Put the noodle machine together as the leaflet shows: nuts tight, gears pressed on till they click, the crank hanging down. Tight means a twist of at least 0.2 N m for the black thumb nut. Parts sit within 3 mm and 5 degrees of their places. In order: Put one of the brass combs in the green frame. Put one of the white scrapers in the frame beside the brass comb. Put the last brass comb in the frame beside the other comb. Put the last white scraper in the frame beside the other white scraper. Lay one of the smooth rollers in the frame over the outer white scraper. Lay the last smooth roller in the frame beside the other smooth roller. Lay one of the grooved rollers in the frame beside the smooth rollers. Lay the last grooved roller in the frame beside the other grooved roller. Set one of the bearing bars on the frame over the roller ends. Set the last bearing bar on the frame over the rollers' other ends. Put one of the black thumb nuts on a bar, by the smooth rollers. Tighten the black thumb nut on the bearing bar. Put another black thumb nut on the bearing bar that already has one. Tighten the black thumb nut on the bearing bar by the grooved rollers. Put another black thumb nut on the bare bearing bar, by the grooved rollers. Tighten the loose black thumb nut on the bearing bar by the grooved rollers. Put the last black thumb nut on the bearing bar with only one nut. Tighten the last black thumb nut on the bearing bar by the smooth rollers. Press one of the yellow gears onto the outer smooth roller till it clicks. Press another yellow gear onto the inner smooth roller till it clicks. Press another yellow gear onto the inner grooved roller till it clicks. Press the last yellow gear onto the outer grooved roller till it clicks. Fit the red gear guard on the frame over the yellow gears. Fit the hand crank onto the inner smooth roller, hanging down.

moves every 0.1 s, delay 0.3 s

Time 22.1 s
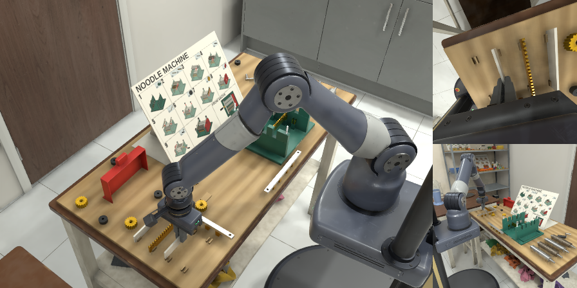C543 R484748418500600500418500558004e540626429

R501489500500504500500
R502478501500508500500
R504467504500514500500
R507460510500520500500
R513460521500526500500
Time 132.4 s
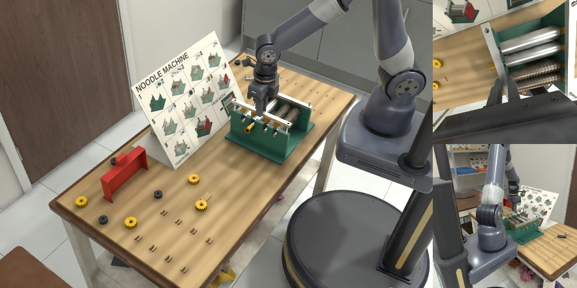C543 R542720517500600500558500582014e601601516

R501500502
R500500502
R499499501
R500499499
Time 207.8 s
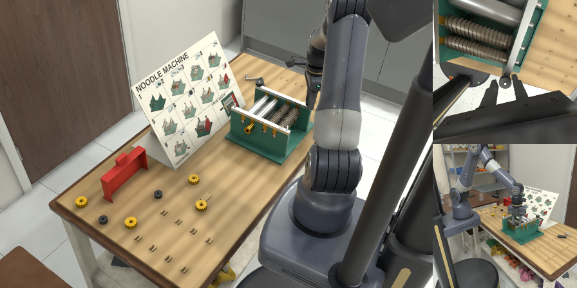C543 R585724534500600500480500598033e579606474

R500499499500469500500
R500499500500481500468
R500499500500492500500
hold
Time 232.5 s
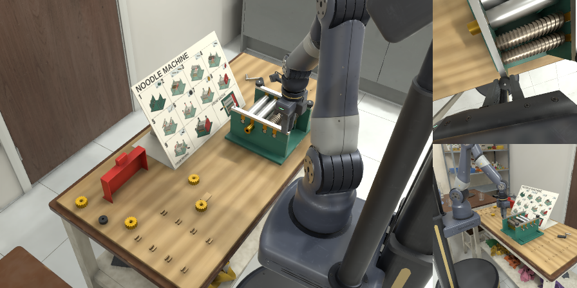C543 R562724503500600500577500564024e570596455

R499500500500556500500
R499500500500556500500
R499500500500556500500
R499500500500556500500
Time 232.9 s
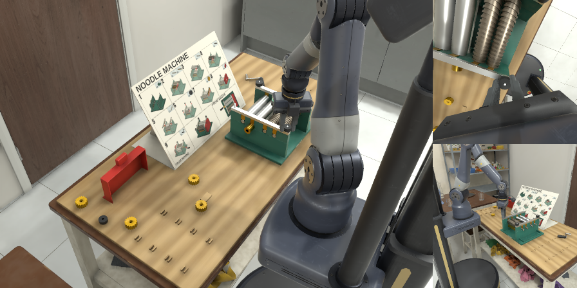C543 R562724503500600500599500485024e570596455

R499500500500557500500
R499500500500556500500
R499500500500556500500
R499500500500556500500
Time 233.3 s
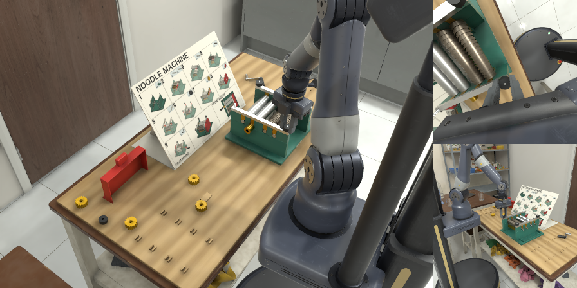C543 R562724503500600500553500415024e570596455

R499500500500555500500
R499500500500555500500
R499500500500553500500
R499500500500548500500
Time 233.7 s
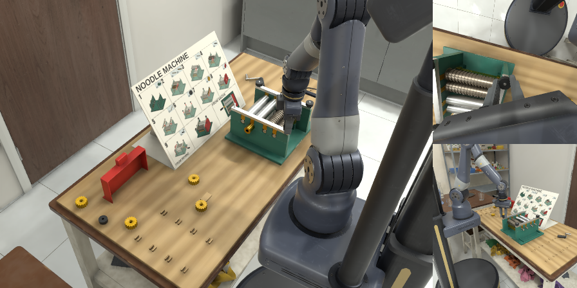C543 R562724503500600500473500404024e570596455

R499500500500538500500
R499500501500526500500
R499500501500513500500
R499500501500504500500
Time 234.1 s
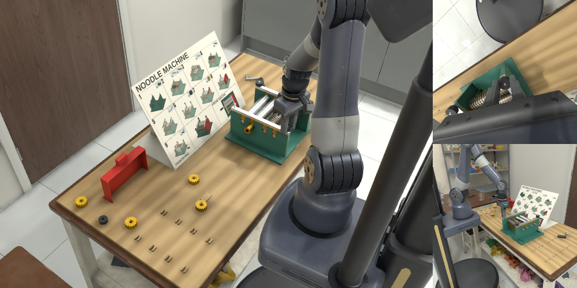C543 R562724503500600500414500449024e570596455

hold
hold
R499500501500499500515
R499500501500499500509
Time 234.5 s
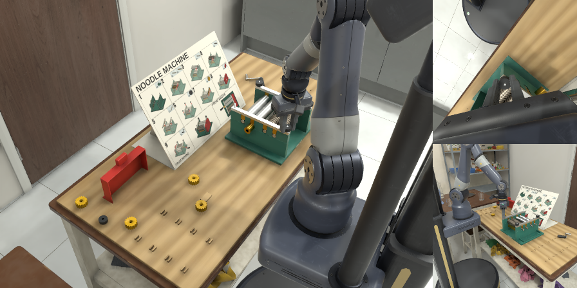C543 R562724503500600500406500465024e570596455

R499500500
hold
R500499500500497500500
R500499500500483500500
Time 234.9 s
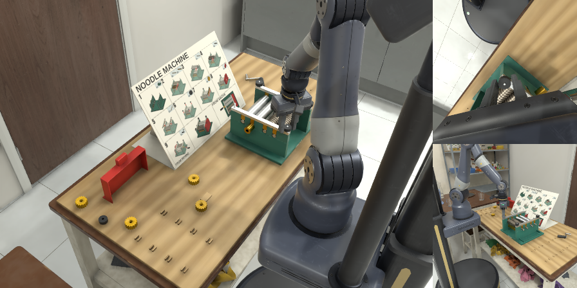C543 R562724503500600501407501464033e570596455

R500500500500466500500
R500500500499454500500
R501500500499447500500
R501500499500444500500
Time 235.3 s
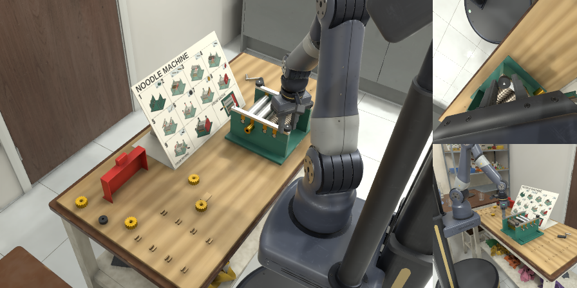C543 R562724503500600501414501448033e570596455

R500499499500444500500
R499499500500444500500
R500499500500444500500
R500500500500444500500
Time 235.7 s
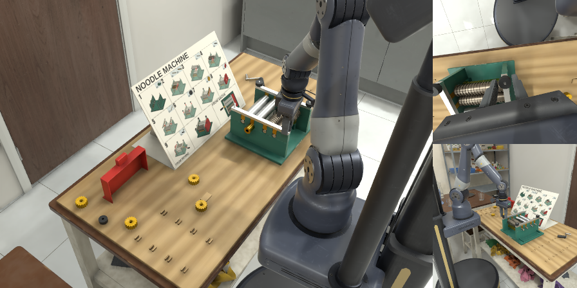C543 R562724503500600500477500403033e570596455

R500500500500444500500
R500500500500444500500
R500499500500443500500
R500499500499444500500
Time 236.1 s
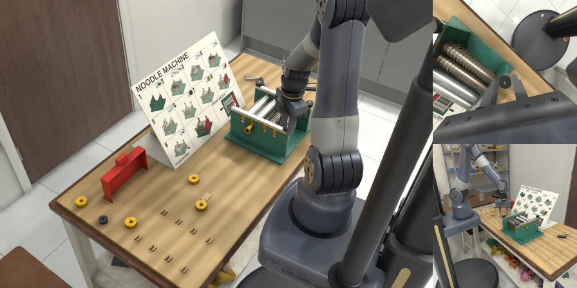C543 R562724503500600500557500418033e570596455

R500500499499444500500
R500500499500444500500
R501500500500444500500
R501500500500444500500
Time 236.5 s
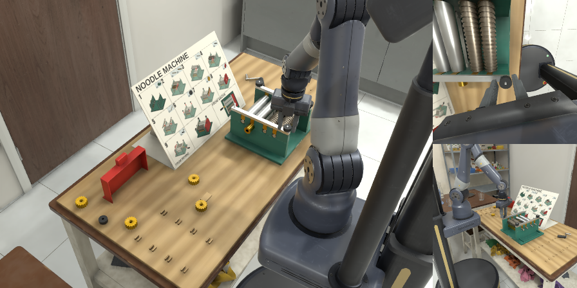C543 R562724503500600500599500489033e570596455

R500500500500444500500
R500500500500443500500
R500500500500443500500
R500500499500444500500
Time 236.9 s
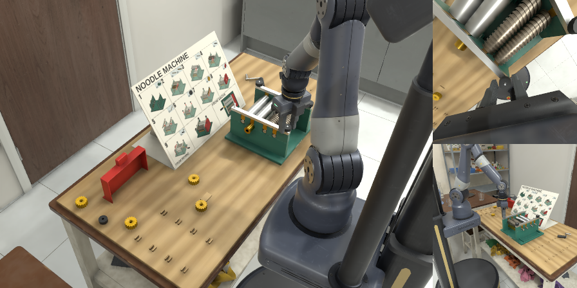C543 R562724503500600500574500567033e570596455

R500500499500444500500
R500499500500444500500
R501499500500445500500
R500500500500447500500
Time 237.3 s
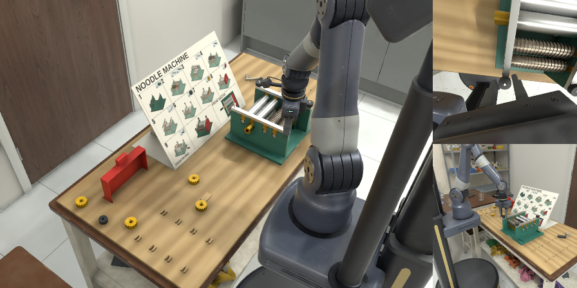C543 R562724503500600500498500600033e570596455

R500500500500452500500
R500500500500463500500
R500500500500474500468
R500500500500487500500
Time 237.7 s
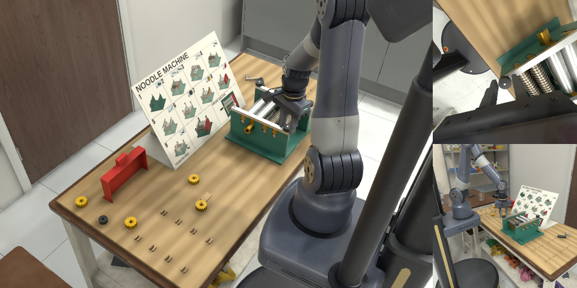C543 R562724503500600500427500568033e570596455

hold
R500499500
R500499500501503500500
R500499500501517500500
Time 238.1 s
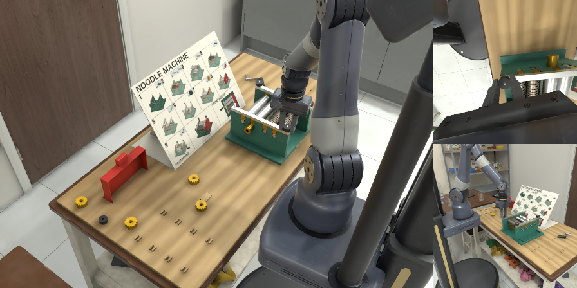C543 R562724503500600500409501541024e570596455

R500499501500533500500
R499499501500546500500
R499500500500553500500
R499500500501555500500
